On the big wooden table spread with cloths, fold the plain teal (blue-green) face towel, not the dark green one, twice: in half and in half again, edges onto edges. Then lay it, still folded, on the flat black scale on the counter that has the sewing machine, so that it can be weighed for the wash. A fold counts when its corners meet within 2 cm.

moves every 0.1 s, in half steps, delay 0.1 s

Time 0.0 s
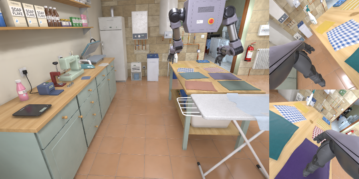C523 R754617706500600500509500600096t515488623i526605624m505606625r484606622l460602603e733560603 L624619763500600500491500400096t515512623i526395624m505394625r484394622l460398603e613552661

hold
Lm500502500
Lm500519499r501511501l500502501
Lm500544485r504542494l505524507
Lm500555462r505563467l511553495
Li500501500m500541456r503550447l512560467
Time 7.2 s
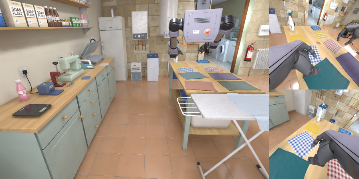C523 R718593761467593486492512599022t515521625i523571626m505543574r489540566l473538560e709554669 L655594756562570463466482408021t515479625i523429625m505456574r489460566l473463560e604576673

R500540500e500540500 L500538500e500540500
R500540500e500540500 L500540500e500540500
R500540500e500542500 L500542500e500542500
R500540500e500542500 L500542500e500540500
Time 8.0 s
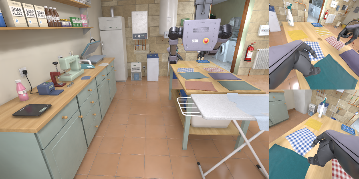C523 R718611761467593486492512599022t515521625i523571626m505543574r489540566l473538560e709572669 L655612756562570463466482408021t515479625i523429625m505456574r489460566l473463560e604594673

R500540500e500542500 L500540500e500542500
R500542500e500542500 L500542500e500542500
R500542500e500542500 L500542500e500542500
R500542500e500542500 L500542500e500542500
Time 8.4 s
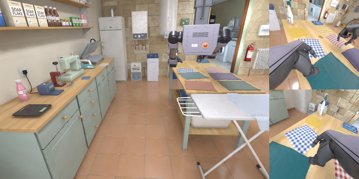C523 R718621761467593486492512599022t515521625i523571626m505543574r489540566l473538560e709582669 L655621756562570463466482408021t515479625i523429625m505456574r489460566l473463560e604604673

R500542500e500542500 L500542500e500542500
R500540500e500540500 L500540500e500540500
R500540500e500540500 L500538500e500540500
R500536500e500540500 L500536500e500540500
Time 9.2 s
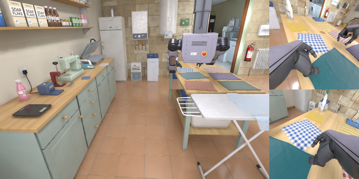C523 R718636761467593486492512599022t515521625i523571626m505543574r489540566l473538560e709599669 L655637756562570463466482408021t515479625i523429625m505456574r489460566l473463560e605621673

R500502500 L500502500
hold
hold
R500506500 L500506500
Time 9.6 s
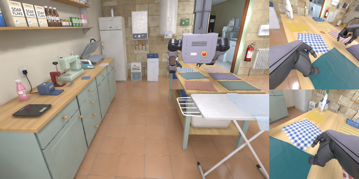C523 R718636761467593486492512599022t515521625i523571626m505543574r489540566l473538560e709599669 L655637756562570463466482408021t515479625i523429625m505456574r489460566l473463560e605621673

R503526500 L501526502
R503548500500502500500 L502548503500502500500
R503562498 L504564502
R503566498 L502566503
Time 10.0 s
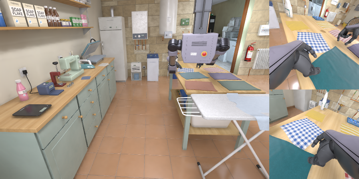C523 R719642761467593486492512599022t515521625i523571626m505543574r489540566l473538560e710600669 L655642757562569463465482408021t515479625i523428625m505456574r489460566l473463560e604621673

R502554499 L501554502
R500538500500502500500 L501540502
R500530500 L501532502
R502528499 L500526500
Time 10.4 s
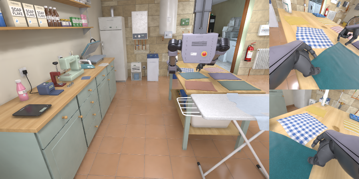C523 R719654761467593486493512599022t515521625i523571626m505543574r489540566l473538560e710600668 L655654757561569463465482408021t515479625i523428625m505456574r489460566l473463560e604621672

R502516499 L499516498
R500504500
hold
R500502500 L500502500
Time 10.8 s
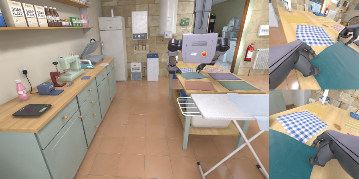C523 R719657761467593486493512599021t515521625i523571626m505543574r489540566l473538560e710600668 L655658757562570463465482408021t515479625i523429625m505456574r489460566l473463560e604622672

Li500500501
hold
R500504500 L500504500500502500500
R500506500 L500506500
Ri500502500 L499506498
R500506497i500503501 Li500498500
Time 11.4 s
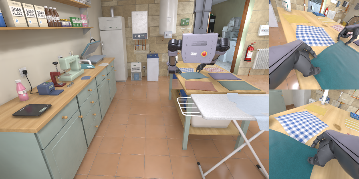C523 R719657761467593487493512599021t515521625i522569625m505543574r489540566l473538560e711599669 L655658758561570463464483408020t515479625i523430626m505456574r489460566l473463559e604621673

Ri500504501 Li500497500
Ll500499500
Rt500503500i500501501 Lt500497500i500501500
R501506494t500506500i500497501 L499506496t500494500i500504500
R500504493i500496500 L498504494i500505500
R500504490t500506500i500494500 L497504492t500494500i500505500
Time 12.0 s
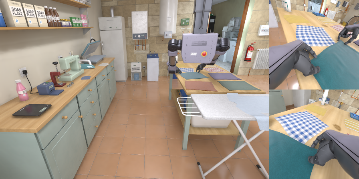C523 R719657761467593487493511599016t515524625i522568626m505543574r489540566l473538560e711599669 L655658758561570463464483408016t515475625i522431626m505456574r489460566l473462559e604622672

R500506490t499505500i499493500 L497504492t500495500i500505500
R500504493t499505500 L497504492t500495500i500506500l500501500
R500504493t500505500i500493500 L497504492t500495500i500506500
R500506490t500505500i499492499 L497504492t500495500i500507500
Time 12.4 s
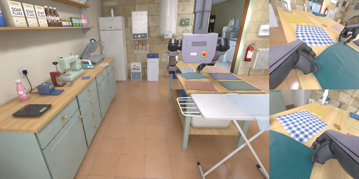C523 R719657760467593487494512599008t515530625i522562626m505543574r489540566l473538560e710601668 L655658757561570463464483408008t515469625i522437626m505456574r489460566l473462559e604622672

Rt500506500i499492499 L497504492t499494499i499507499
R500504493t500506499i499493499 Lt499494499i499508499
Rt500506500i500494500 Lt499494499i499507499
Rt500506499i500494499 L498504497i500506500
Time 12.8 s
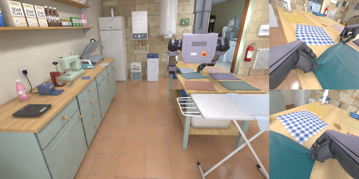C523 R719657759467593486494512599000t515535625i521554626m505543574r489540566l473538560e710602667 L655658756561570463464483408000t515464624i521443626m505456574r489460566l473463559e604622671

Rt500506499i500493498 Lt500495500i500507499
Rt500505499i500497499 Lt500495500i499508498
R499502496t500510497i499492497m500500499r500500499l500500499 L499502496t500494499i499508497
R500490490503500500500t501516495i499486495m500500497r500500497l500500497 L500488490502506499500t500493498i499510497m500500499
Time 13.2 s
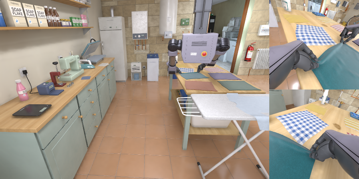C523 R719657759467593486494512599000t515536625i521552626m505543574r489540566l473538560e710602667 L655658756561570463464483408000t515463625i521446627m505456574r489460566l473463559e603622671

R502474482506500501500t501518494i498483493 L503472483504514499500t501487495i499515494m500500497r500500497l500500498
R503458476508500501500m500500497r500500497l500500497 L505456479507520500500i499516494
R503446473510500500500m500500497r500500497l500500498 L507446475509526499500t502486495m500500497r500500497l500500497
R504448468510498500500m500500497r500500497l500500498 L506446471510526498500t502484495i499517494m500500497r500500497
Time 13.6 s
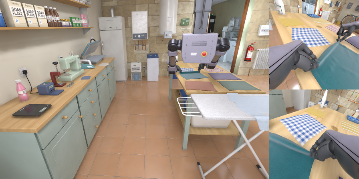C523 R720650755467594491494507600000t515537625i521551626m505544571r489540563l473538556e709608662 L655651752557571459454487412000t515463625i521447626m505456572r489460563l473463558e603623671

R504454461510498503500m500500497r500500497l500500498 L506450464510528498500t502483494i499518492m500500497l500500498
R506460457511500502500m500500497r500500497l500500498 L508460460510530498500t502482494m500500497r500500497l500500498
R508466455511500502500t502517494m500500497l500501498 L508466460511532495500i499518492m500500497r500500497l500500498
R505472452511500502500i499483493m500500497r500501497l500501498 L509470457511532495500m500500497l500499498
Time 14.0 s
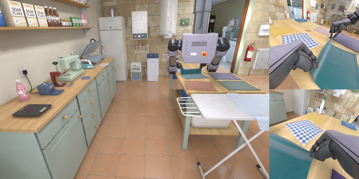C523 R721640747466594500494498600000t515537625i521551626m505544567r489540559l473538554e709616653 L657641744549574454436495424000t515464625i521449626m505456568r489460560l473463555e604623670

R506474449513500501500m500500497l500501498 L509472454511532495500m500500497r500499497l500499498
R508482448511498502500m500501498 L512480450511532495500m500500497l500499498
R508488445512498504500t502518494r500501499l500501499 L512488448511532495500l500499498
R510500434516500501500m500501499r500502499 L512500438511530492500m500499498r500499499
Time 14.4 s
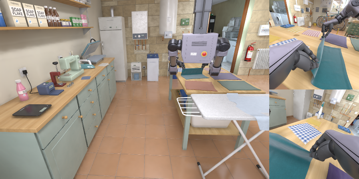C523 R722635736466593508493489599000t515537625i521551626m505544563r488541557l473539552e711623641 L659636733540577451419504441000t515463625i521448626m505456564r488459557l473462552e606623668

R510514420518500502500l500501499 L513512425514528488500l500499499
R509530413520498503500 L513528418515524487500r500498499l500499499
R511538419520498503500 L514538422514520488500
R510534437516500501500 L510532441510516490500
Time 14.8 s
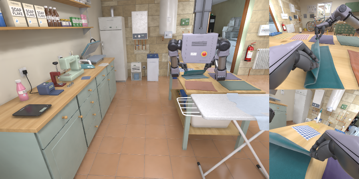C523 R725639719465591521493475597000t515537625i521551626m505545563r488543556l472540551e718630619 L662640717537580452410517459000t515462625i521448626m505455563r488457556l472460551e609627657

R506524459511500502500 L506522464505510494500
R501512484t502518494 L501510484503506498500
R502504496
L500500503500500500500
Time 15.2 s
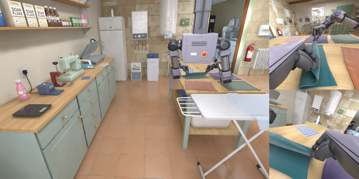C523 R726643712464589527493469595000t515538625i521551626m505545563r488543556l472540551e723630602 L663644709537581454409522466000t515462625i521448626m505455563r488457555l472460551e611629649

hold
Ri499483493
hold
R502502499 L500502500
R503514493502500499500 L501512494502500499500
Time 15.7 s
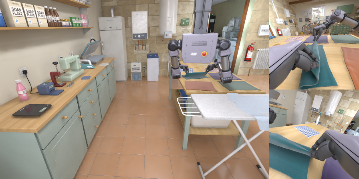C523 R726643712464589527494469595000t515538625i521551626m505545563r488543556l472540551e723630602 L663644710537581454409522466000t515462625i521447626m505455563r488457555l472460551e610629649

R504528488504500499500 L502526486503500498500
R502536482506500501500 L502536479502500496500
R502538482506500501500 L502538479502500496500
R503534483 L501532484503500498500
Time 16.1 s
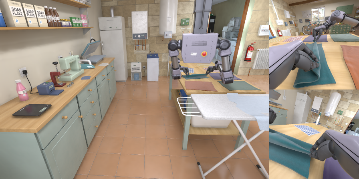C523 R726650709464588530493466594000t515538625i521551626m505545563r488543556l472540551e723630597 L664650707538581455409524466000t515462625i521447626m505455563r488457555l472460551e610630645

R504524488503500500500 L502524489503500498500
R503514493 L501512494
L500504497
hold
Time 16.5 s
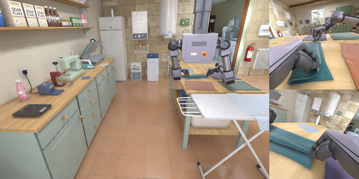C523 R727654707463588531493464593000t515538625i521551626m505545563r488543556l472540551e724629593 L664654705540581456410526466000t515462625i521447626m505455563r488457555l472460551e610631641

hold
L500500500
Li498518492
Rt501510496i499491496m500499503r500499502l500499502 Lt501490496i499510496m500500502r500501502l500500502
Rt501496499i501508500m500499506r500499505l501498505 Lt500504499i500494499m500501506r500501505l501502505
Rt500486499i502521501m500498508r500497507l500499506 Lt500514499i502484499m500503509r500503507l501503506
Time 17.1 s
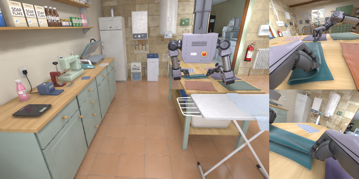C523 R727654707463588531494464593000t515537625i521551626m505544564r488542557l472539552e724629593 L664654705539581456410526466000t515462625i521447626m505455564r488457557l472460552e610631641

Rt500485499i502521499m500499508r500498507l500500506 Lt500516500i502482499m500501508r500501506l501502506
Rt500488500m500500506r500499505l500499504 Lt500513500m500500506r500501505l500500504
Rt500495500i500504499r500500503l500499503 Lt500508500i501495500m500499503r500501504
Rr500500502 Lt499505500
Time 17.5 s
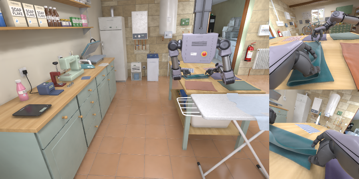C523 R727654707463588531494464593020t515522624i523572625m505543574r489540565l473538559e724629593 L664654705539581456409526466019t515477624i523429625m505457574r489459564l473463559e610631641

Lt499504500i500501500
R500498500i500499500
L500498500
R498498501 Lt500501500
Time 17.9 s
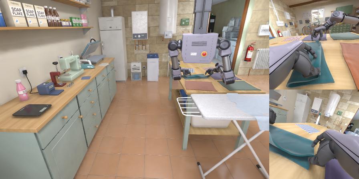C523 R727654707463588531494464593020t515522624i523571625m505543574r489540566l473538560e724629593 L664654705539581456409526466021t515479624i523429625m505457574r489460566l473462559e610631641

R498498501 L500498500t500494499i499506499m500500499r500500499l500500499
R500496500 L500496500t500499500i500500501m500499500r500499500l500500501
L500496500t500499500i500501500
R500498500 Lt500501501i500497501m500500501r500500501l500500501
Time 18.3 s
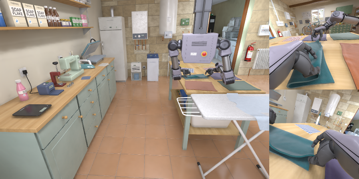C523 R727653707463588531494464593020t515522624i523571625m505543574r489540566l473538560e724629593 L664653705539581456409526466018t515477624i522431626m505456574r489460566l473462559e610631641

R500498497 L499496498
R510494483 L496482488
R521490468 L493470480i500499500
R525484470 L485468489500496500500r500500499
